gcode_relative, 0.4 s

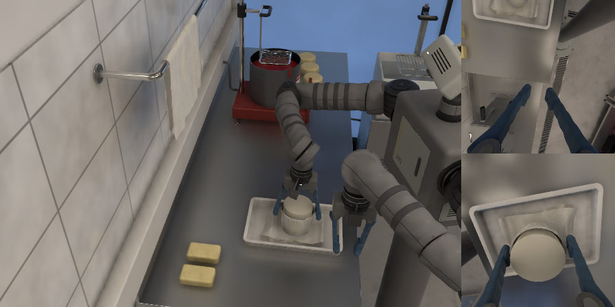R 400 -70 73, 1 0 -100, 96 -29 1, 123. L 359 250 254, 0 0 -100, -95 30 0, 33. Camera 731 1034 1168, -9 -80 -60, -99 12 -2

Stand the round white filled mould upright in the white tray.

T1 G91 G1 X0.0 Y0.0 Z6.5 A0.0 B0.0 C0.0 S124.0
